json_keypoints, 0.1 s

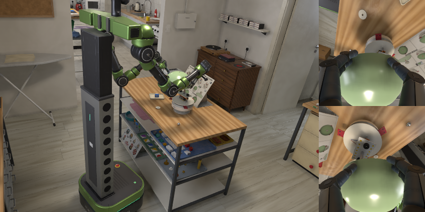R 651 -195 284, -19 38 -91, -89 -46 -1, 74, tips 0 -43 145, 12 41 147, -12 53 146. L 572 26 281, 9 -42 -90, 98 22 0, 74, tips 0 45 145, 12 -40 147, -12 -53 146. Base. Camera -919 -1412 1093, 63 62 -47, 73 -67 9
{"right": {"points": [673.8, -240.8, 392.9, 692.4, -173.8, 284.5, 609.2, -217.1, 283.9], "thumb": [0.0, -43.4, 145.1], "index": [11.5, 41.5, 146.6], "middle": [-11.5, 53.5, 145.8]}, "left": {"points": [560.6, 76.0, 389.2, 617.7, 36.1, 280.6, 525.6, 15.2, 281.0], "thumb": [0.0, 45.1, 145.3], "index": [11.5, -39.8, 146.7], "middle": [-11.5, -53.1, 146.0]}, "base": [0.0, 0.0, 0.000]}

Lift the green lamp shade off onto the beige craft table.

{"right": {"points": [663.7, -228.2, 390.1, 674.7, -163.2, 282.3, 604.3, -199.4, 282.3], "thumb": [0.0, -42.4, 145.1], "index": [11.5, 42.4, 146.7], "middle": [-11.5, 42.5, 146.8]}, "left": {"points": [552.4, 77.1, 389.9, 602.9, 34.6, 282.0, 525.0, 16.7, 282.2], "thumb": [0.0, 41.4, 145.4], "index": [11.5, -39.3, 146.7], "middle": [-11.5, -41.7, 146.9]}, "base": [0.1, -0.2, 0.000]}
